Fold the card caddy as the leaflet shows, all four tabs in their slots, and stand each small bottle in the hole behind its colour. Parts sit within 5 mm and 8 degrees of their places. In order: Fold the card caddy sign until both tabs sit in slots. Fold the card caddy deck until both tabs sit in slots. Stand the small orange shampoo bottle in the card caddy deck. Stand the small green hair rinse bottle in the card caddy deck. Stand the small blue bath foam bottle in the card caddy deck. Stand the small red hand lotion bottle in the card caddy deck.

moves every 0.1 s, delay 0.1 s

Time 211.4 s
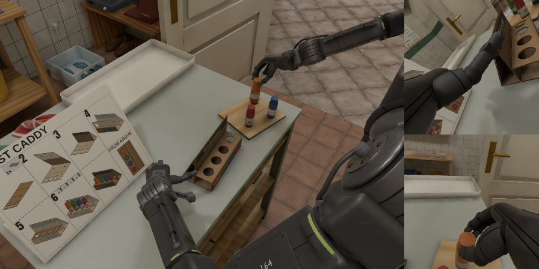C546 R551657473449583478461500592020t513522604i520554605m504554605r492534550l482534545e648586448 L477684383497597524511524404035t598458538i522413605m504407605r489406601l472423591e508623286

R488490463500501501500 Lt501502500
R486496458r500501499l500501499 Lt501501500
R484499456500501500500
R482502456500501500500 Lt500501501
R479504456500501500500r499501499l500501499 Lt500502502
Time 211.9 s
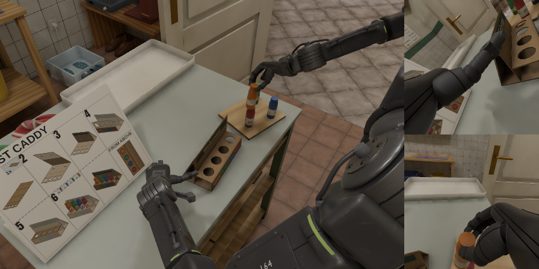C546 R546654458448583479463500593019t513522604i520554605m504554605r492535548l482534544e647588448 L477684383497597524511524404036t599459538i522413605m504407605r489406601l472423591e508623286

R478506457e479527496
R478506458500501500500 Lt500500501
R477506458500501500500
R477506458
R476506458499501500500
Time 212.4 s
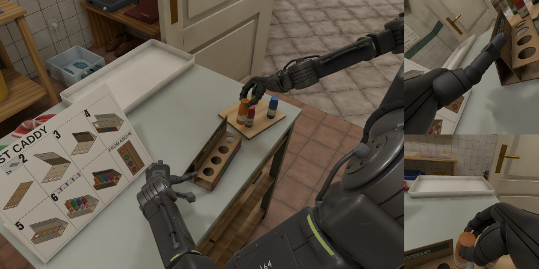C546 R537656441448583480464500593019t513522604i520554605m504554605r491535547l482535543e640599446 L477684383497597524511524404037t598460540i522413605m504407605r489406601l472423591e508623286

R477506458 Lt500501501
R476507459500501501500e470529485
R476508459
R475508460500502500500
R475507462500502500500
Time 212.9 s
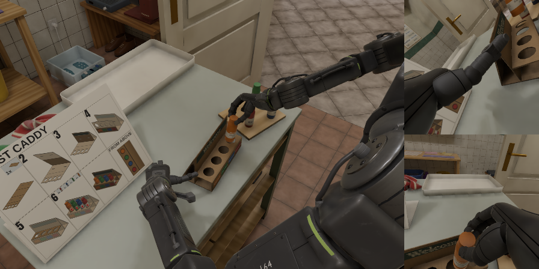C546 R527659425447583481466500594019t513522604i520554605m504554605r491535547l482535543e629611440 L477684383497597524511524404038t598461541i522413605m504407605r489406601l472423591e508623286

R476507464
R478507466e470520480
R479507468500501500500
R480506470
R481506471500501500500
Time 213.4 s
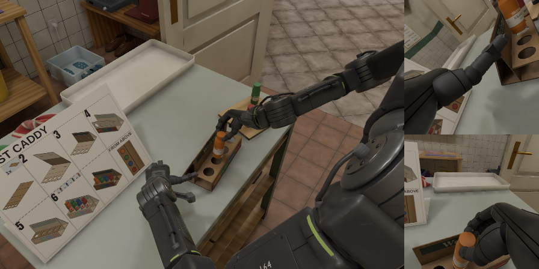C546 R517663412447583482468500595019t513522604i520554605m504553605r491535547l482535543e617621432 L477684383497597524511524404038t598461541i522413605m504407605r489406601l472423591e508623286

R481507473e475512481
R483509476
R485511480t501523492m501490496r500501499
R490509487
hold
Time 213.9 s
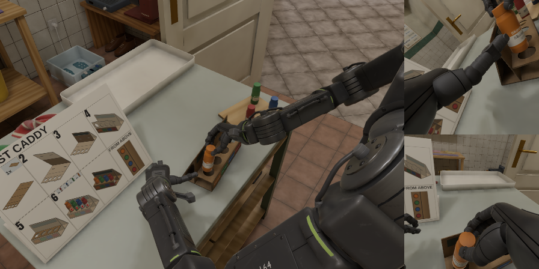C546 R510666402447583482468500595019t512522604i520554605m505554605r491536547l482535543e607626424 L477684383497597524511524404038t598461541i522413605m504407605r489406601l472423591e508623286

hold
hold
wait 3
R502499501t503523492
hold
hold
